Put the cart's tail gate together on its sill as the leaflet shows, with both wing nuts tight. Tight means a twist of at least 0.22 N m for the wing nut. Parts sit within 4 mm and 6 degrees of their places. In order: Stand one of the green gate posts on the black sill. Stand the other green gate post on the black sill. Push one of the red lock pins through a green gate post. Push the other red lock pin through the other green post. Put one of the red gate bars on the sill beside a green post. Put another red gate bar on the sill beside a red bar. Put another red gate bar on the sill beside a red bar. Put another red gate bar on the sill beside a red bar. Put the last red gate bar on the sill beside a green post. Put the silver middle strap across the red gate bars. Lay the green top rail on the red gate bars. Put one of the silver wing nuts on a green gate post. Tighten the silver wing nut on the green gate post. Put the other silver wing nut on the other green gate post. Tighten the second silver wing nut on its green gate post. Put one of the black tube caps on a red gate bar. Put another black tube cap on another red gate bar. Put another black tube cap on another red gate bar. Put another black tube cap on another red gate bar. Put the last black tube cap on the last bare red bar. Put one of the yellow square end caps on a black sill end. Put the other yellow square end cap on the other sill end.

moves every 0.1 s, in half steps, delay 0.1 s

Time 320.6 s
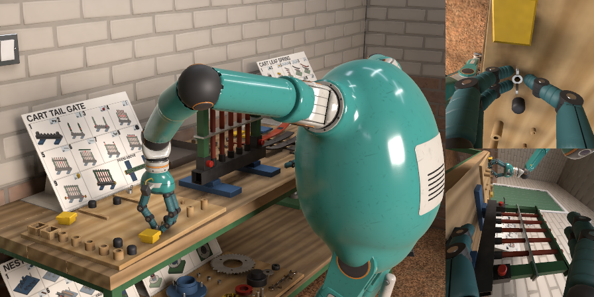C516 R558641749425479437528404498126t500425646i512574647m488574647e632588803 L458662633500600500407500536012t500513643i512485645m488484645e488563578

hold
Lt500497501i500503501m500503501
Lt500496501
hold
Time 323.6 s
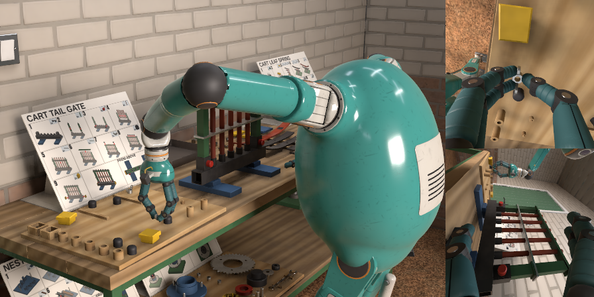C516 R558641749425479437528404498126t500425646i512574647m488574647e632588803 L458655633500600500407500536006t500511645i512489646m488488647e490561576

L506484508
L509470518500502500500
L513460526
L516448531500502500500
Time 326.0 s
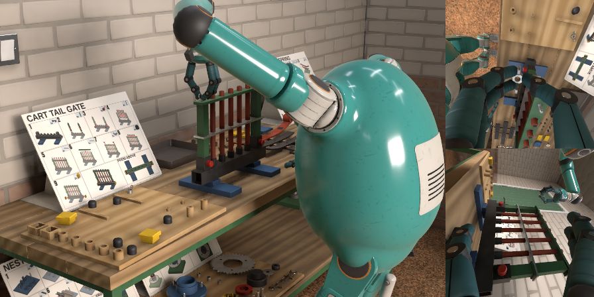C516 R558641749425479437528404498126t500425646i512574647m488574647e632588803 L486587690500600500412500548006t500511645i512489646m488488647e484535613

L537488572500506500500e510478570
L537492574502504501500
L538496580502504501500
L537502582500506500500
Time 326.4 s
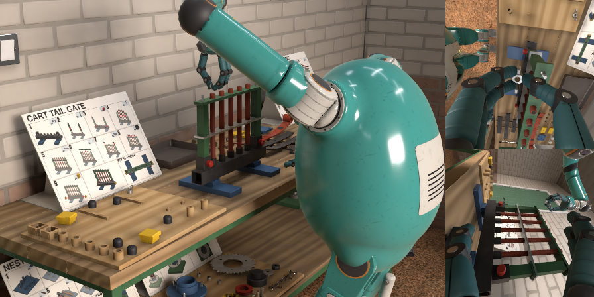C516 R558641749425479437528404498126t500425646i512574647m488574647e632587803 L494584706500600500414500551006t500511645i512489646m488488647e486530630

L538498583500506500500
L537496582501506498500
L537496579501506498500
L538500577502506501500e532498575
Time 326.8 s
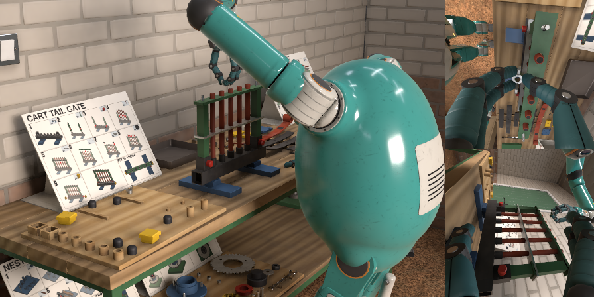C516 R558641749425479437528404498126t500425646i512574647m488574647e632587803 L502584724500600499416501555006t500511645i512489646m488488646e489530648

L538502577502506501500i500503499
L538502577502506501500
L541492577502506501500
L542496575500506500500
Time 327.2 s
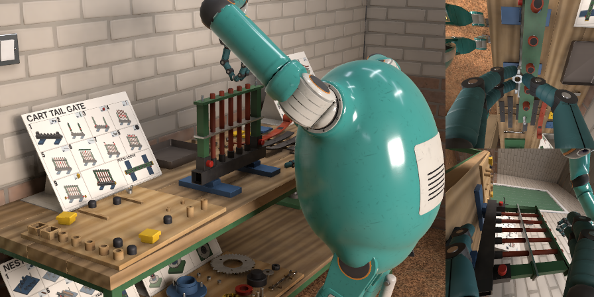C516 R558641749425479437528404498126t500425646i512574647m488574647e632588803 L510584741500600500419500559006t500511645i512489646m488488646e497531666

L545498575501506498500
L540496574503504500500i500504499
L534496572502504501500
L531500564502504501500
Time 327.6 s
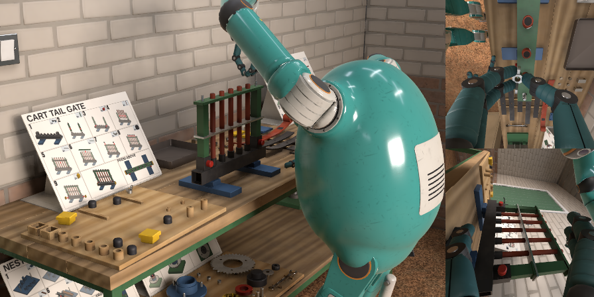C516 R558641749425479437528404498126t500425646i512574647m488574647e632588803 L519583757500600500421500562006t500511645i512489646m488488646e509535682

L527508553500504500500t500492497m500508498
L518510541500504500500t500493497m500507498
L510510532
L505508525502502501500
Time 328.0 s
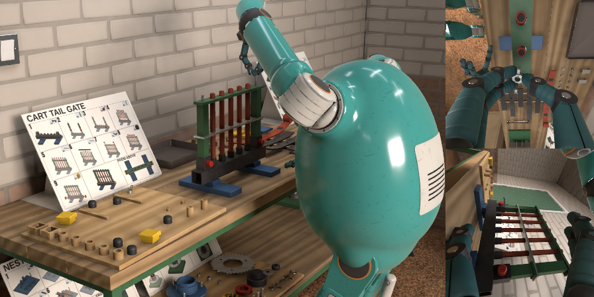C516 R558641749425479437528404498126t500425646i512574647m488574647e632588803 L524584768500600499423501564006t500511645i512489647m488488647e522542695

L505508519
L503506513
L502504507
hold
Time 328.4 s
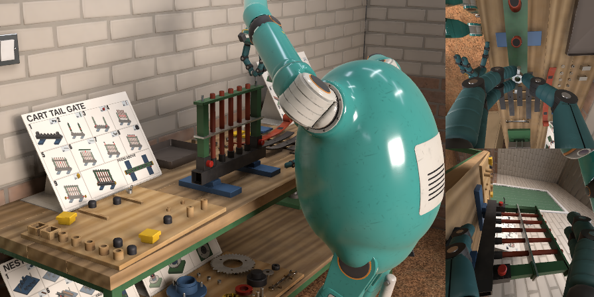C516 R558641749425479437528404498126t500425646i512574647m488574647e632588803 L525586772500600500424500565005t500511645i512489647m488488647e529547700

L502500501
hold
hold
hold
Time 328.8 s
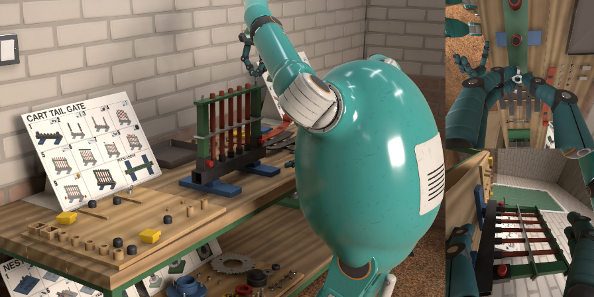C516 R558641749425479437528404498126t500425646i512574647m488574647e632588803 L526586772500600500424500565005t500511645i512489647m488488647e530548700

hold
L500502500
L500504500
L501506498
L501506498
L501506498
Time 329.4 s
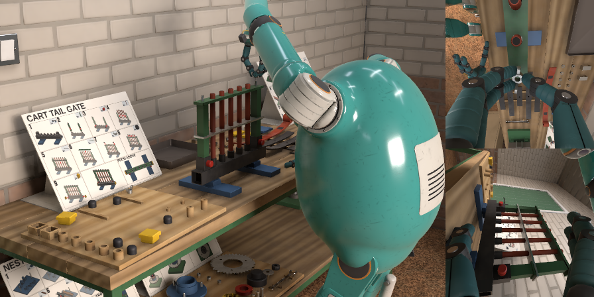C516 R558641749425479437528404498126t500425646i512574647m488574647e632588803 L526587772500600500424500565005t500511645i512489647m488488647e529547700

L501508498
L500506500
L500504500
L500504500
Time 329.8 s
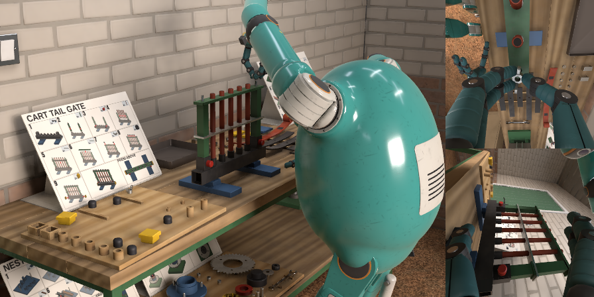C516 R558641749425479437528404498126t500425646i512574647m488574647e632588803 L526588772500600500424500565005t500511645i512489647m488488647e527547699

hold
hold
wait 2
L500502500
hold
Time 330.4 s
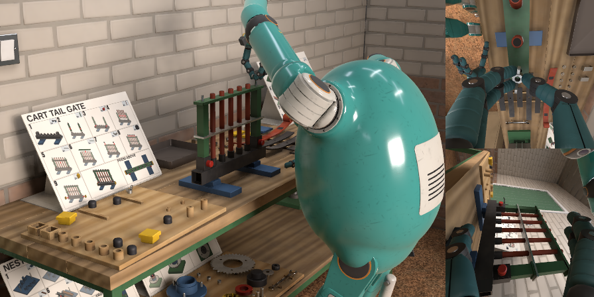C516 R558641749425479437528404498126t500425646i512574647m488574647e632588803 L526589772500600500424500565005t500511645i512489647m488488647e527547699

L500502500
L500502500
L500504500
L500504500
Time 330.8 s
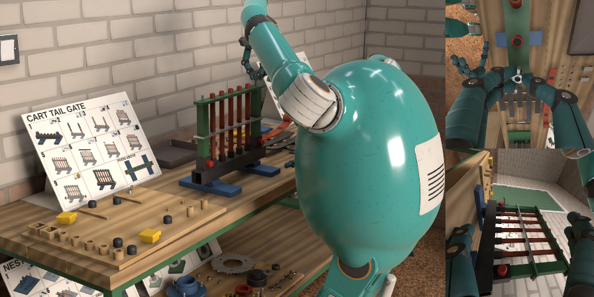C516 R558641749425479437528404498126t500425646i512574647m488574647e632588803 L526589772500600500424500565005t500511645i512489647m488488647e526547699

L500504500t500494498m500508497
hold
L500502500
L503504500
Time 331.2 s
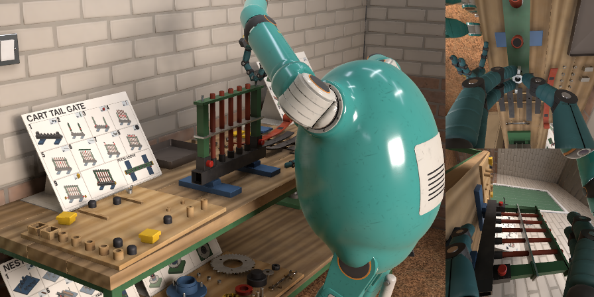C516 R558641749425479437528404498126t500425646i512574647m488574647e632588803 L526590772500600500424500565006t500512646i512489646m488488647e526547699

hold
L500502500
L497502500
L497504500
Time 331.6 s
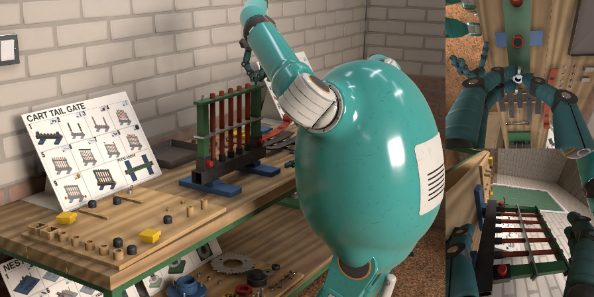C516 R558641749425479437528404498126t500425646i512574647m488574647e632588803 L526591772500600500424500565006t500512646i512490646m488488647e525547698

L499504502
L500504500
hold
L502502501
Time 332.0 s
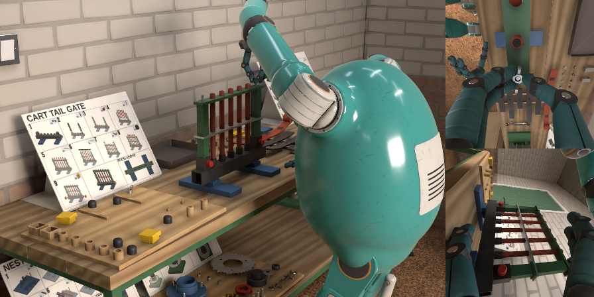C516 R558641749425479437528404498126t500425646i512574647m488574647e632588803 L526592772500600500424500565006t500512646i512490646m488488647e525547698

L502500501
hold
hold
hold
L498500499
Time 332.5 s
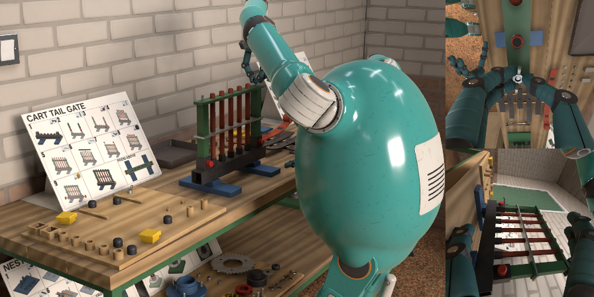C516 R558641749425479437528404498126t500425646i512574647m488574647e632588803 L526592772500600500424500565006t500512646i512490646m488488647e525547698

L500502497
L501504498
hold
hold
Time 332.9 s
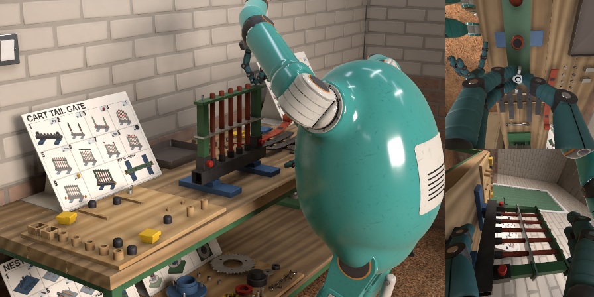C516 R558641749425479437528404498126t500425646i512574647m488574647e632588803 L526592772500600500424500565006t500512646i512490646m488488647e524547698

L500502500
hold
L500502500
L500502500
L500502500
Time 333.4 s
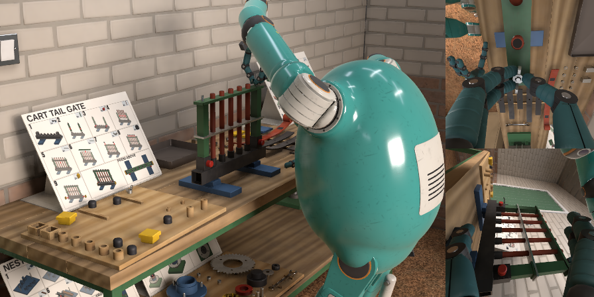C516 R558641749425479437528404498126t500425646i512574647m488574647e632588803 L526593772500600500424500565006t500512646i512490646m488488647e524547698

L500502500
L501504498
hold
L500500500t500492497m500508497
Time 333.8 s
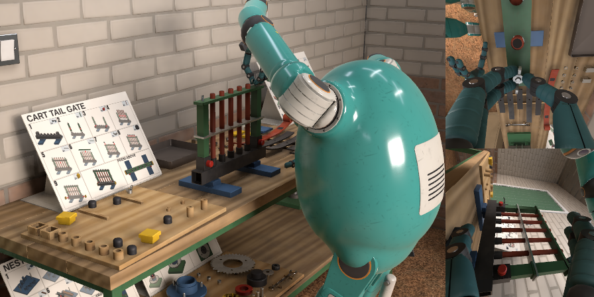C516 R558641749425479437528404498126t500425646i512574647m488574647e632588803 L526593771500600500424500564005t500512646i512490646m488489647e524547698

Lt500492496
hold
L500500500
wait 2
Lt500493497i500502499m500507497
hold
L499500502500510500500
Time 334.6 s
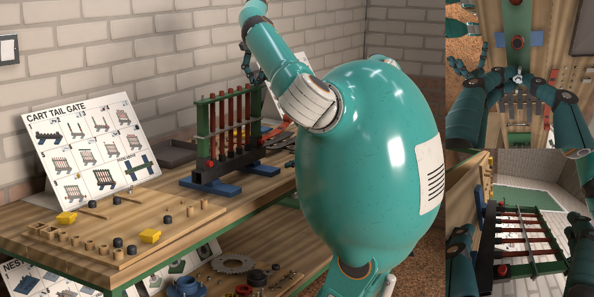C516 R558641749425479437528404498126t500425646i512574647m488574647e632588803 L526593772500600500424500565005t500512645i512490646m488489647e524547698

L499502502500526500500
L500502500500548500500
L500502500500568500500
L502502501500580500500
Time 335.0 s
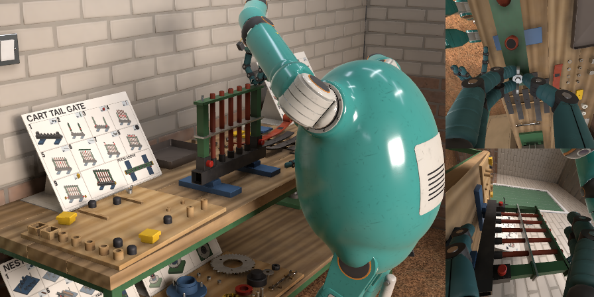C516 R558641749425479437528404498126t500425646i512574647m488574647e632588803 L526593772500600500438500578006t500512645i512489646m488489646e524548698

L502502501499582502500
L503502500500584500500t500491496i500505498m500507497
L501502498500584500500t500490496i500506498m500508497
L501502498500582500500
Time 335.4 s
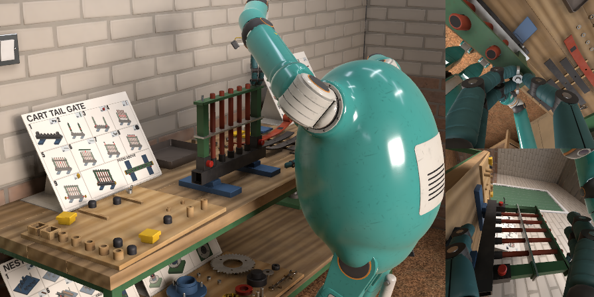C516 R558641749425479437528404498126t500425646i512574647m488574647e632588803 L526593772500600500494500600005t500512645i512489646m488489646e524549699

L501500498500582500500
L501500498500582500500
L501500498500584500500
L501500498500584500500
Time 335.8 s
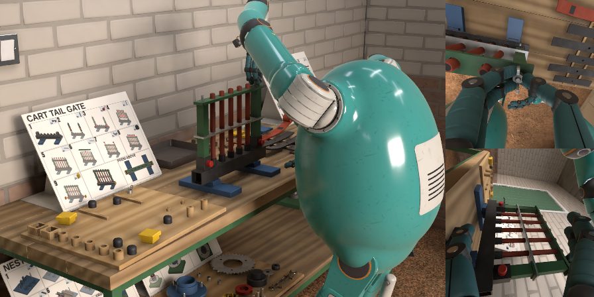C516 R558641749425479437528404498126t500425646i512574647m488574647e632588803 L527593772500600500554500584005t500512645i512489646m488490646e523550699

L501502498500584500500
L500502497500582500500
L500500497500582500500
L500500497500584500500
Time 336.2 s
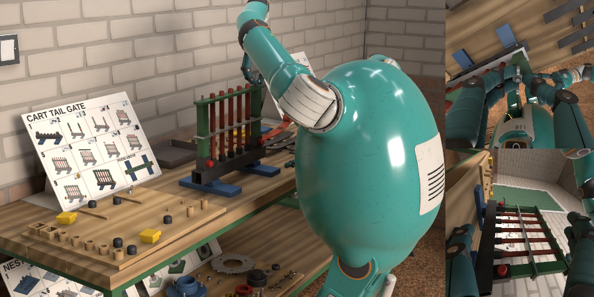C516 R558641749425479437528404498126t500425646i512574647m488574647e632588803 L527593772500600500593500537005t500512645i512489646m488490646e521550698

L501502498499584502500
L498502499499584502500
L498502499498584499500
L498502499498584499500
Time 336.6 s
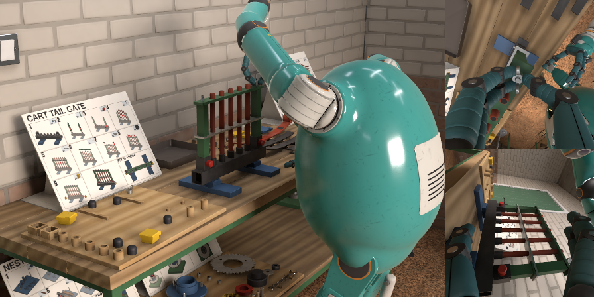C516 R558641749425479437528404498126t500425646i512574647m488574647e632588803 L527593771499600500597501475005t500512645i512489646m488490646e521551698

L500500497500584500500
L498500499500582500500
L497502497500584500500
L498502499500574500500
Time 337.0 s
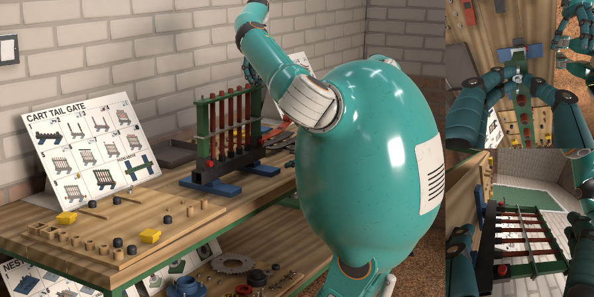C516 R558641749425479437528404498126t500425646i512574647m488574647e632588803 L527593771500600500564500423005t500512645i512489646m488489646e520552698

L498500499500558500500
L498500499500536500500
hold
L500500500500504500500
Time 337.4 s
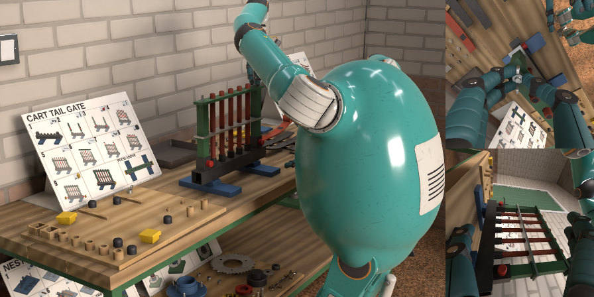C516 R558641749425479437528404498126t500425646i512574647m488574647e632588803 L527593771500600500525501403005t500511645i512489646m488489646e519552698

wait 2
Lt500492497i500505498m500506498
Lt500497499i500502499m500502499
Lt500501500i500499500m500499500
Lt500502500i500498500m500498500
Lt500503500i500497500m500497500
Lt500504500i500496500m500496500
